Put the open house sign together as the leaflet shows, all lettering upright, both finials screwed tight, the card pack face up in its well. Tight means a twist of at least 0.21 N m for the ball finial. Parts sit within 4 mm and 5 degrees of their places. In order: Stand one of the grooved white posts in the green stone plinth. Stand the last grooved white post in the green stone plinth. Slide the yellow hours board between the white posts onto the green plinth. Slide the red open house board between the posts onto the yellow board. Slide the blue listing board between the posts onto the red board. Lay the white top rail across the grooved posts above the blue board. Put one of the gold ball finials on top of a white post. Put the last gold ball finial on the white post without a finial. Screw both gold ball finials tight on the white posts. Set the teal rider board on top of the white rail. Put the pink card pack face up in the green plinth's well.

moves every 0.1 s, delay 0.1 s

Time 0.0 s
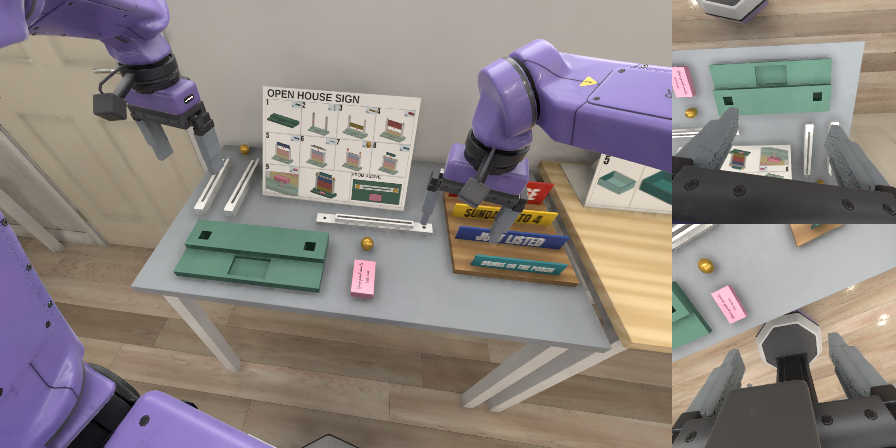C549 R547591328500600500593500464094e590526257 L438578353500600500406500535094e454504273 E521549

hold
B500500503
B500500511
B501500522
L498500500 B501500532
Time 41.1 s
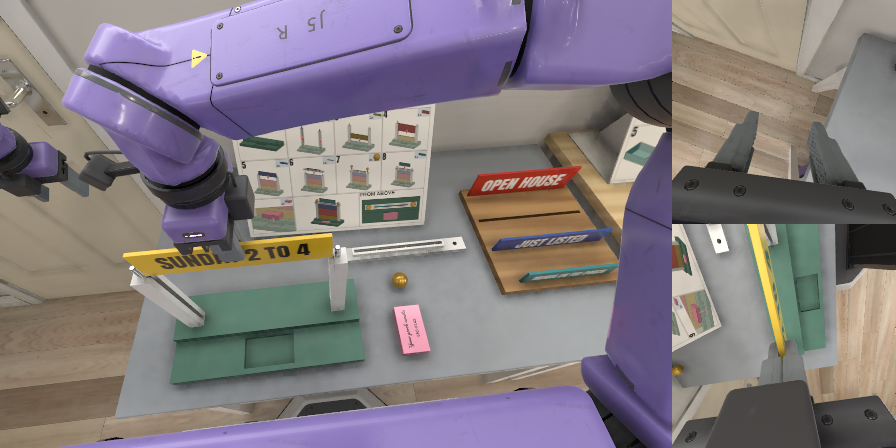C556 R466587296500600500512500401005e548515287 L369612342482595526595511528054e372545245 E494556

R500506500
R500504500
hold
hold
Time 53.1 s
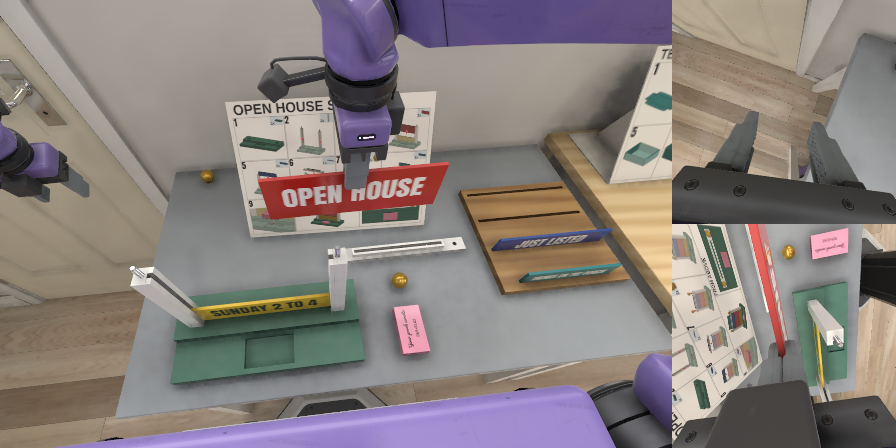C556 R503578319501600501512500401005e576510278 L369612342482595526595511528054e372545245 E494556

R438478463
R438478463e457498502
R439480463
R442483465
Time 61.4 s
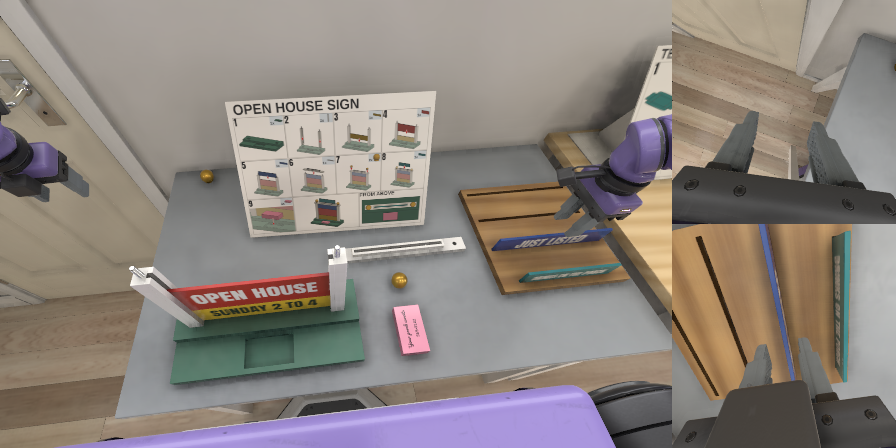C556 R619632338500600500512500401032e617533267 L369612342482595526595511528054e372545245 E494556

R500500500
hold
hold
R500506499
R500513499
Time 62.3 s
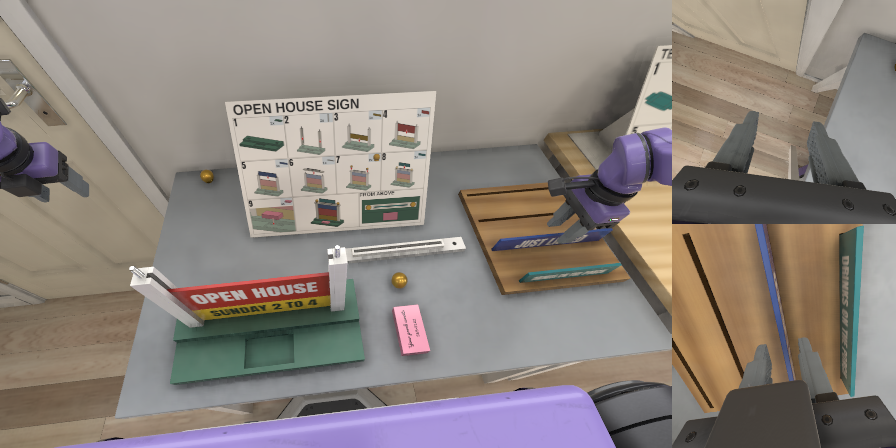C556 R619640338500600500512500401032e618536269 L369612342482595526595511528054e372545245 E494556

R500513500
R500510500
hold
hold
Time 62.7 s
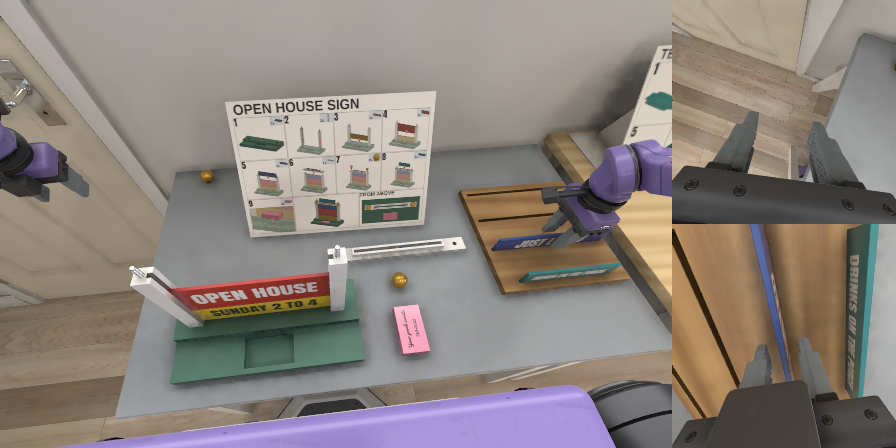C556 R619644338500600500512500401032e619539270 L369612342482595526595511528054e372545245 E494556

R500501500
R500500500500501500468
hold
R500500500
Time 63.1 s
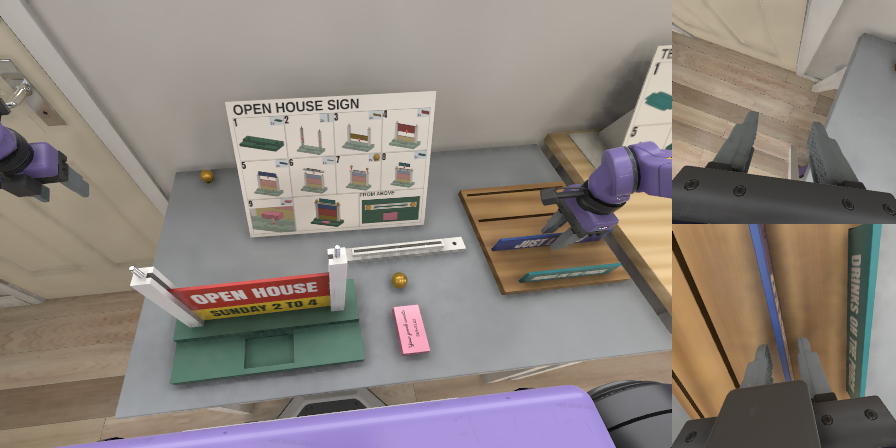C556 R619645338500600500512500401014e619540270 L369612342482595526595511528054e372545245 E494556

R500500500500500500500
R500499500
R500494500
R500486500
R500475500
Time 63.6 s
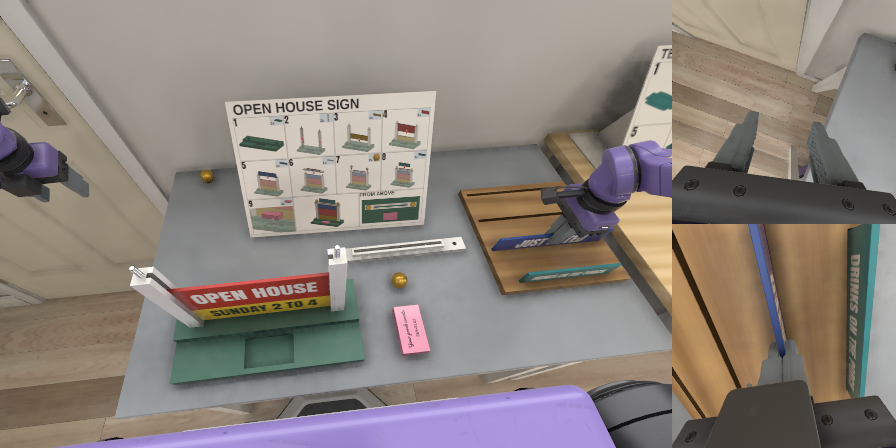C556 R619644338500600500512500401005e619540270 L369612342482595526595511528054e372545245 E494556

R500468499
R500470499e494484491
R500477499e494487494
R500487500
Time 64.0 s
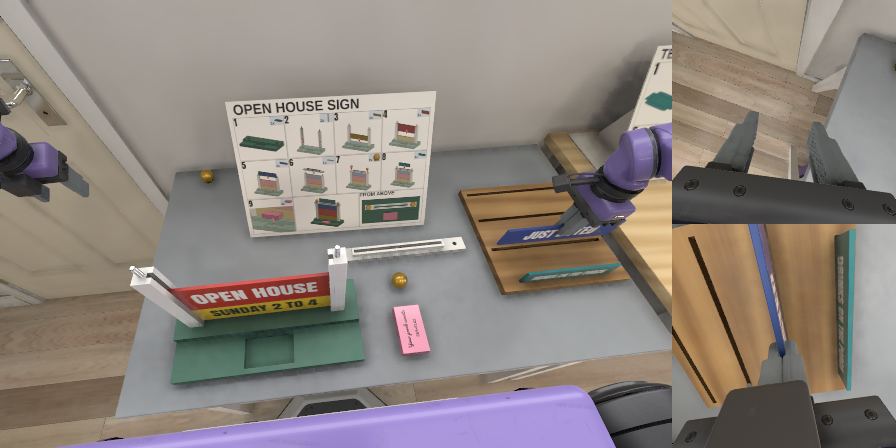C556 R619635338500600500512500401005e618535267 L369612342482595526595511528054e372545246 E494556

hold
hold
hold
R492496500
R481492500
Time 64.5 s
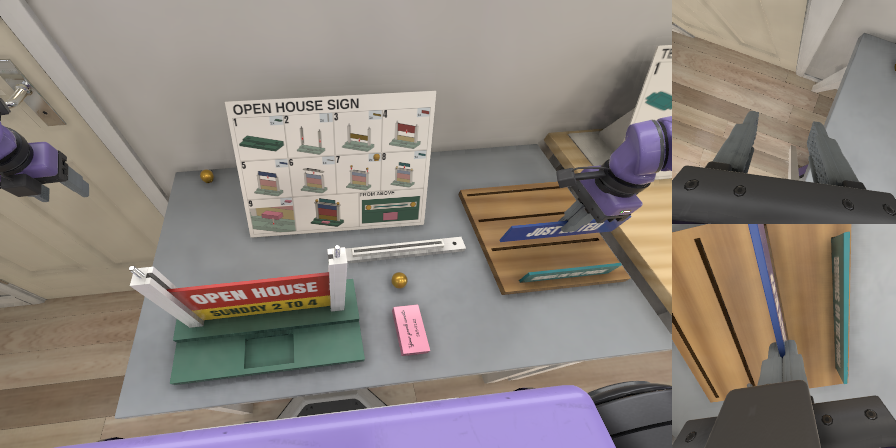C556 R619632338500600500512500401005e617533266 L369612342482595526595511528054e372545245 E494556

R465485499
R450479499
R441475499
R436473498e481478502
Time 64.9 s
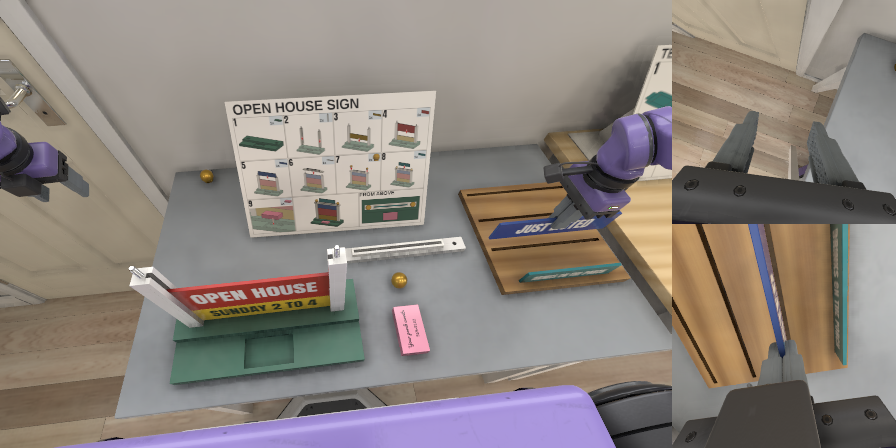C556 R610629338500600500512500401005e615530266 L369612342482595526595511528054e372545245 E494556

R435473498e480479503
R435473497e479480504
R435473496e479482505
R435473495e478483505
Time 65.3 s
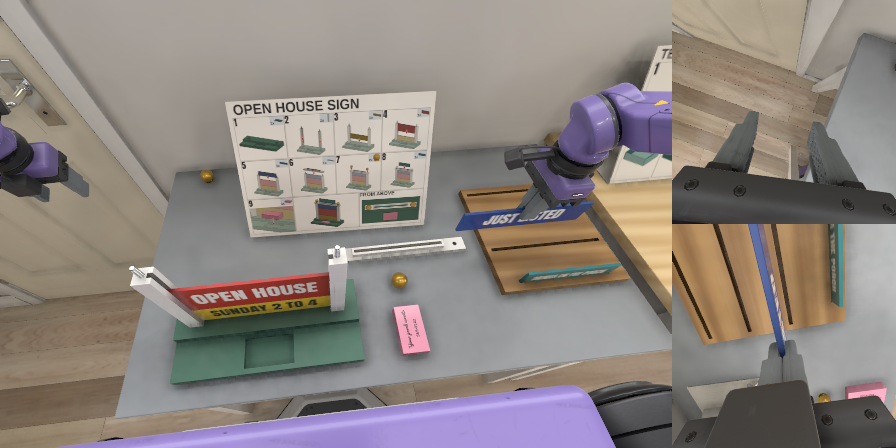C556 R589620337501600500512500401005e608523267 L369612342482595526595511528054e372545245 E494556

R435472494e477483505
R435472492e477484504
R435472490e476484504
R435472488e475485504
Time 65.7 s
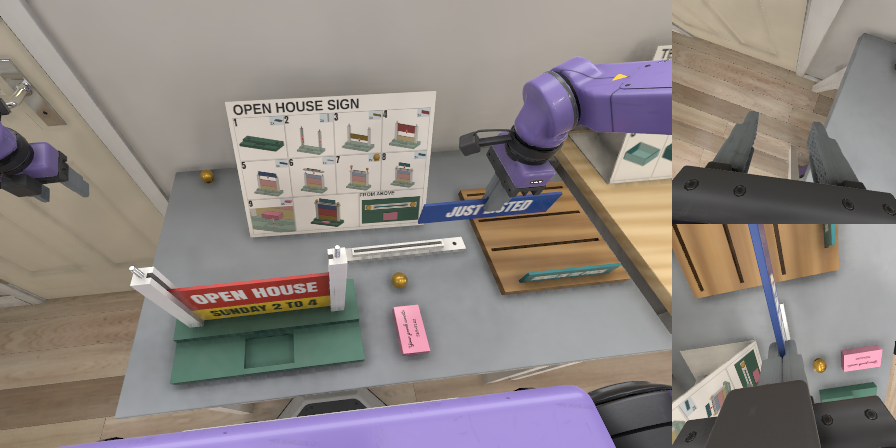C556 R567611335501600500512500401005e600517269 L369612342482595526595511528054e372545245 E494556

R436472486e474486503
R436472485
R436472483e482494507
R436472481e490501513
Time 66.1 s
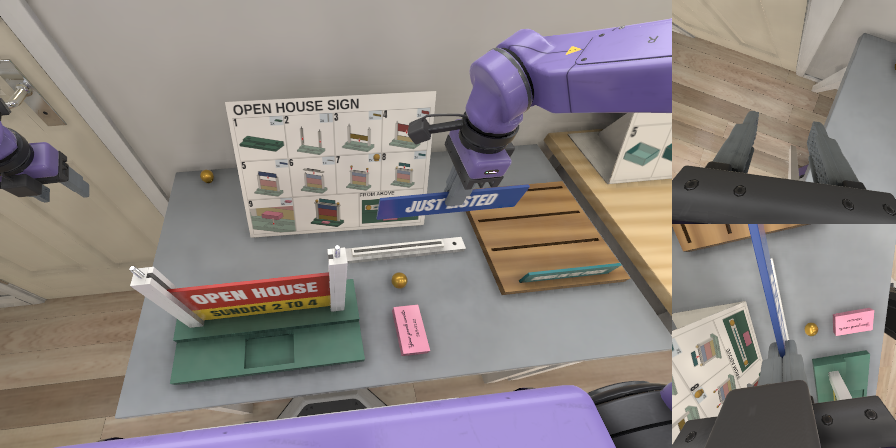C556 R546601331501600500511500401005e592512270 L369612342482595526595511528054e372545245 E494556

R437473480e494506519
R438473479e492508523
R438473478
R438474477
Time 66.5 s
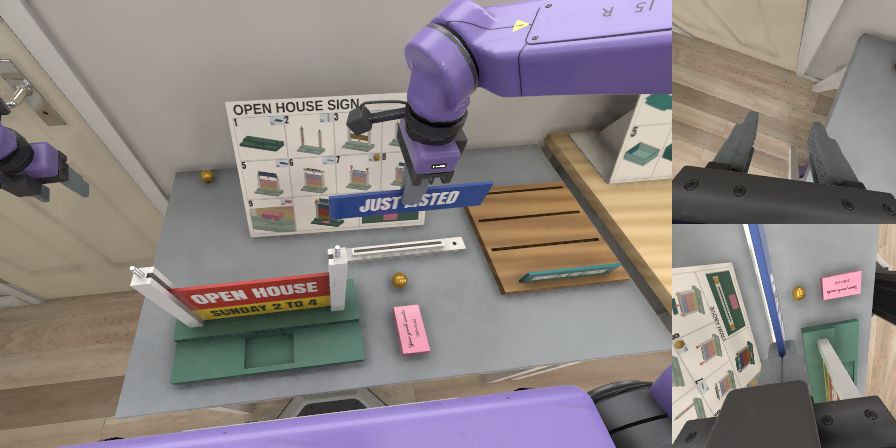C556 R525593324501600500512500401005e588512275 L369612342482595526595511528054e372545245 E494556

R437475475500499501500
R437476474
R438477472
R438479471e456491499
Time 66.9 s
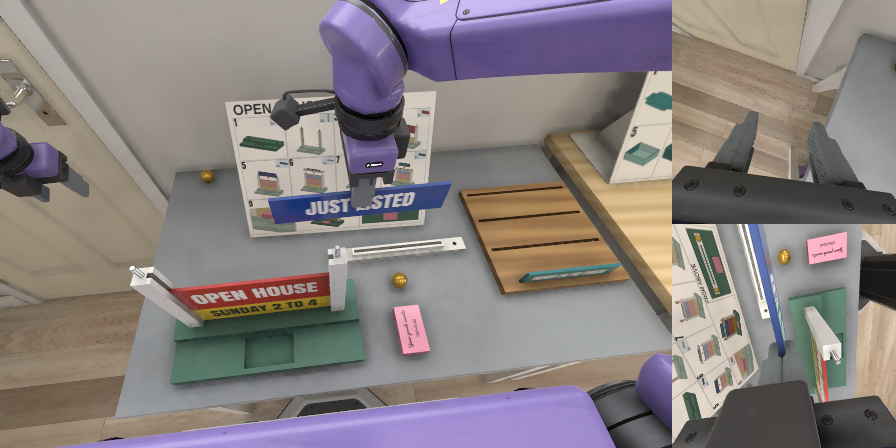C556 R505584316501600500512500401005e577510278 L369612342482595526595511528054e372545245 E494556

R438480470
R438482469e457499504
R439484468e458503505
R443487470e458504502
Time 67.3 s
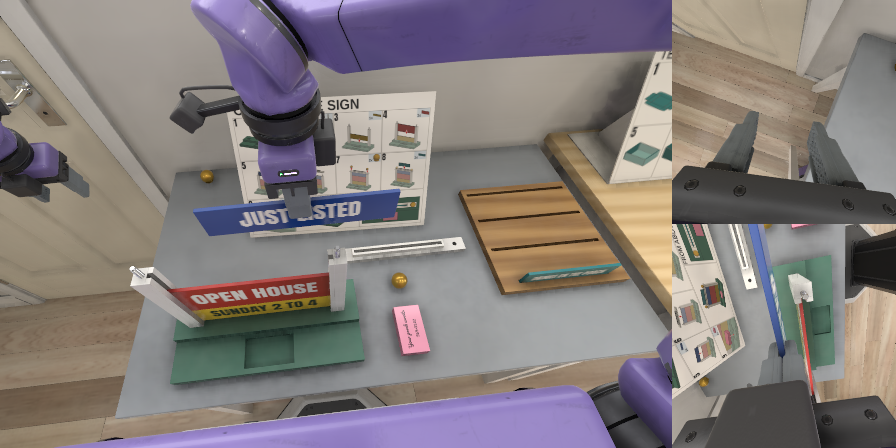C556 R485578306501600501512500401005e562508278 L369612342482595526595511528054e372545245 E494556

R453493475e463503499
R465500482e471503499
R479507489e483503501
R490511495e492503503
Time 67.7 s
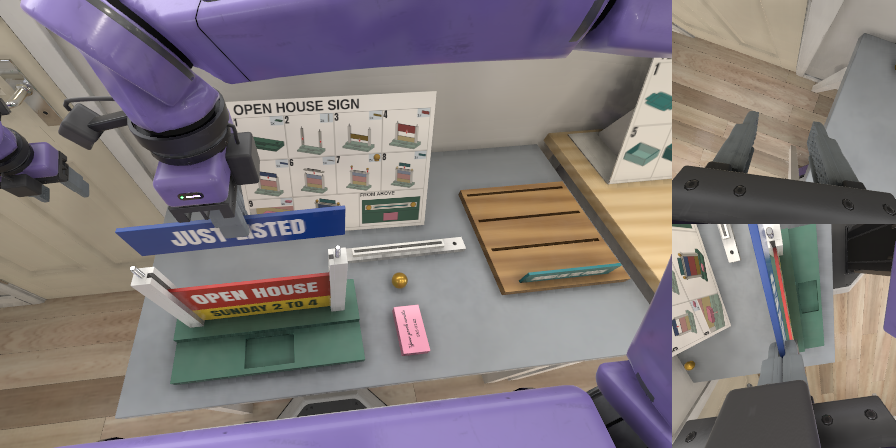C556 R469575298501600500512500401005e549509278 L369612342482595526595511528054e372545245 E494556

R497511499e497503503
Re499502502
R500503500
hold
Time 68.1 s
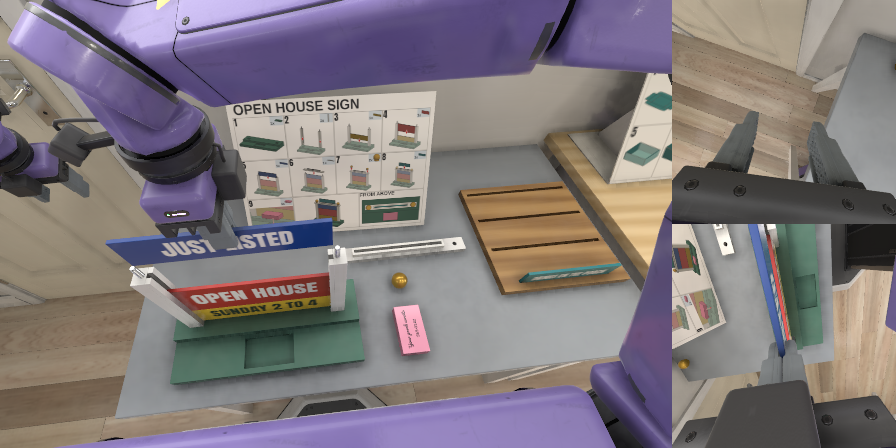C556 R466578296500600500512500401005e547510279 L369612342482595526595511528054e372545245 E494556

hold
R500500500
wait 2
R500504500
R500508501
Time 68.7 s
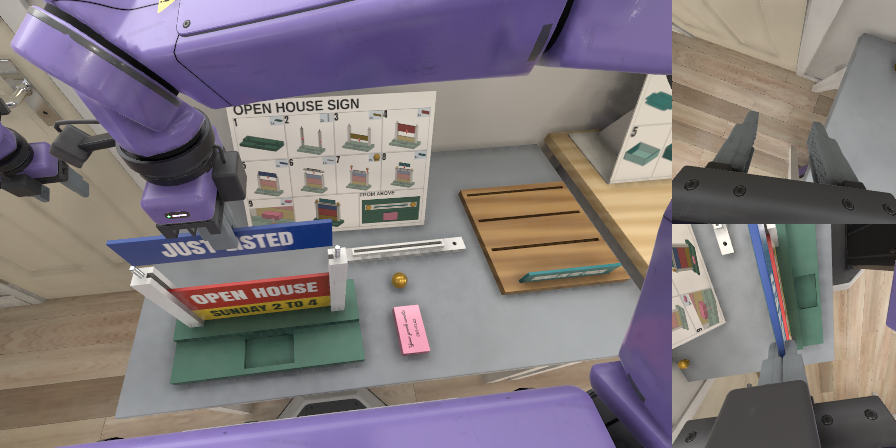C556 R466579296500600500512500401005e547510279 L369612342482595526595511528054e372545245 E494556

R500516501499500501500
R500521501
R500521500
R500516500
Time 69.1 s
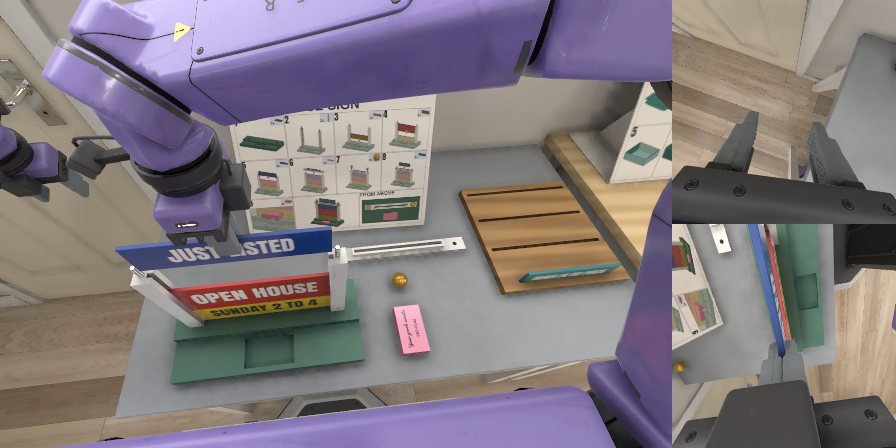C556 R466584297500600499512499401005e547511281 L369612342482595526595511528054e372545245 E494556

R500511499
R501508500
R501506500
R501506500
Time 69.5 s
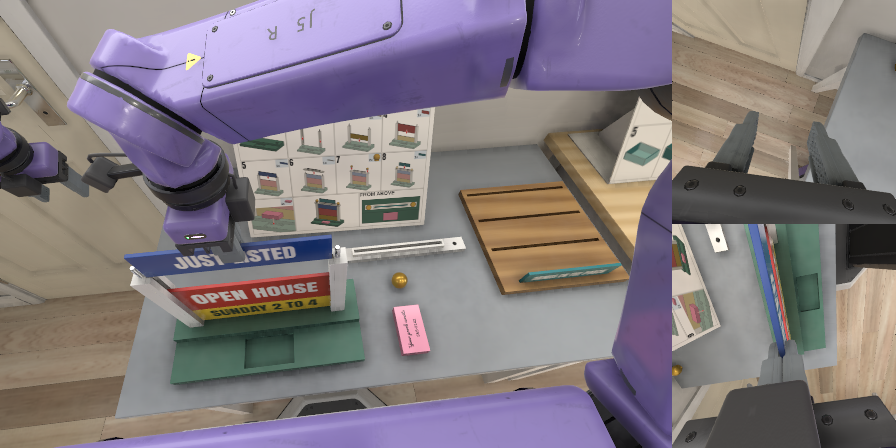C556 R466588297499600499512499401005e546512282 L369612342482595526595511528054e372545245 E494556

R500504500
hold
hold
hold
R500509500
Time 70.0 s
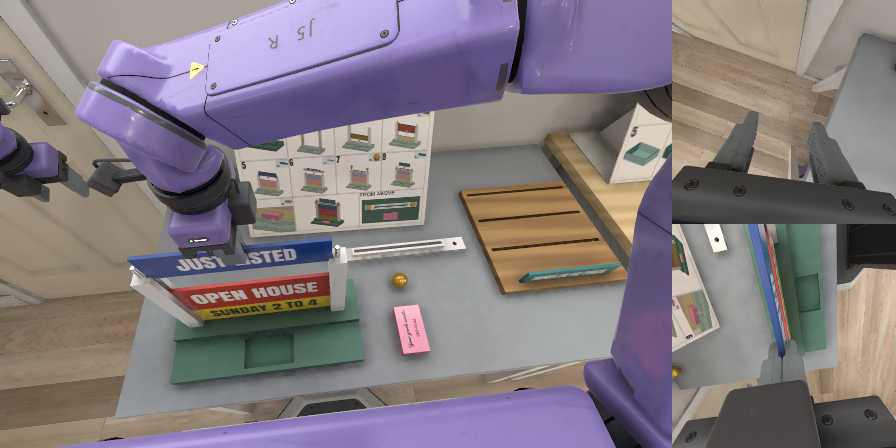C556 R466589297499600499512499401005e546512283 L369612342482595526595511528054e372545245 E494556

R500519500e495502501
R501528500e493504504
R500530500
R500526500
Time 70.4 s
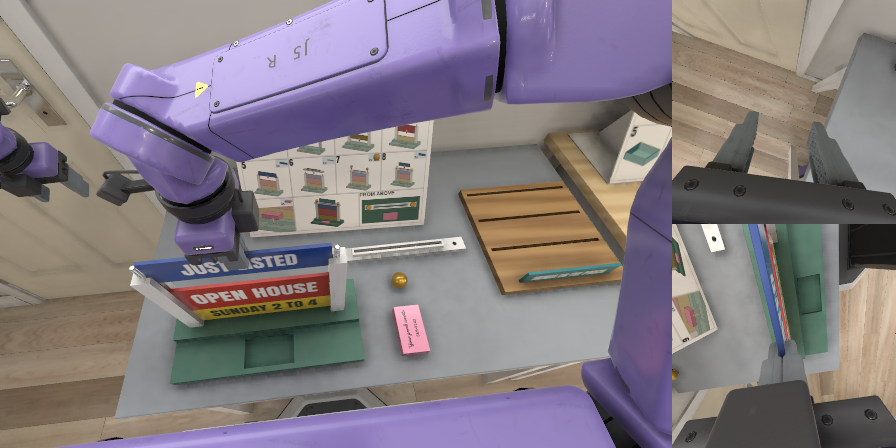C556 R466594297500600499512499401005e545513283 L369612342482595526595511528054e372545245 E494556

R501520500
R501511500
R500505500501500500527
hold
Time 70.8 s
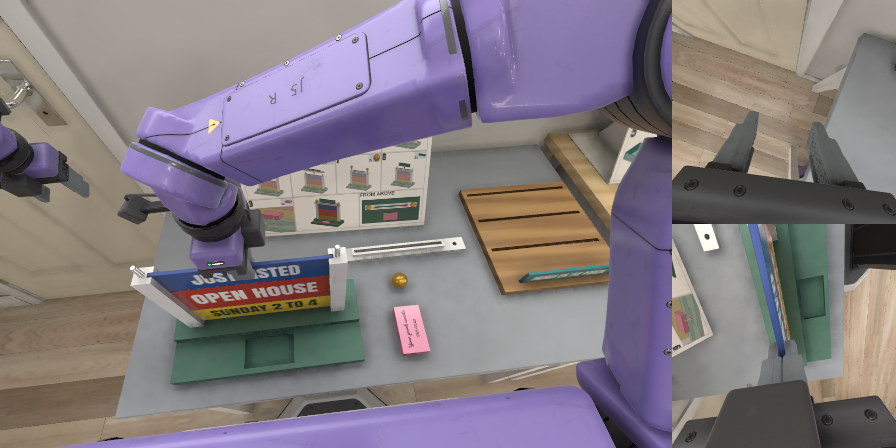C556 R466602297500600499512499401005e543515285 L369612342482595526595511528054e372545245 E494556

R500501500
hold
R500498500 L501500501
R500492499 L505502506501497500500
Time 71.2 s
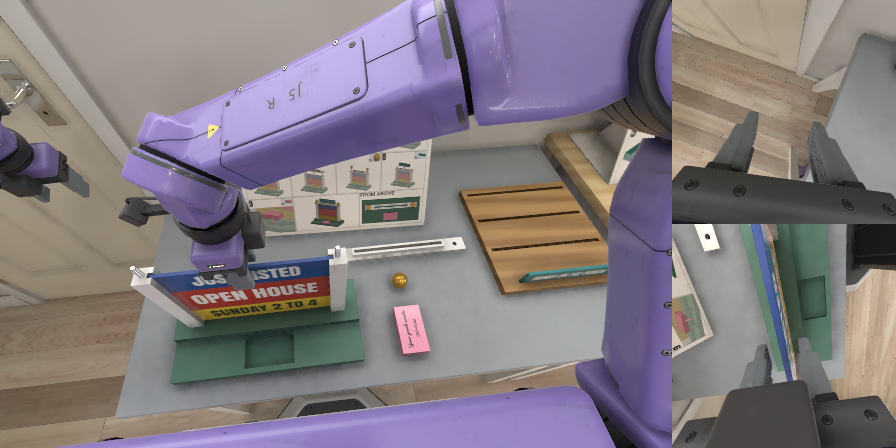C556 R466602297500600500512500401032e543515285 L369613342482595526595511528054e372545245 E494556

R501483500 L512506514501494500500
R505475504 L522512527502489499500
R512471509499500500522 L531516538503486499500
R525472520 L539521545504483499500
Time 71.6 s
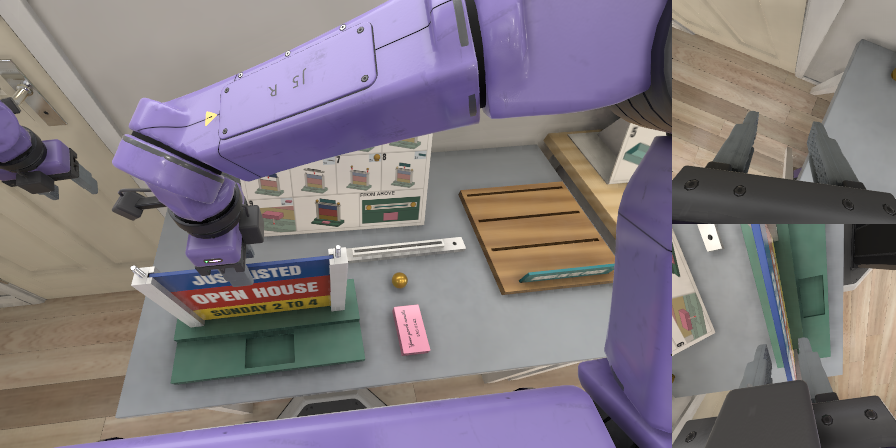C556 R466598297500600500512500401032e545514285 L373614346481595526594510534054e375542251 E494556

R537476530e534494498 L542523549505482499500
R547483537 L544525549505481499500
R551490540 L545525549505482499500
R552502539 L545525548505482499500
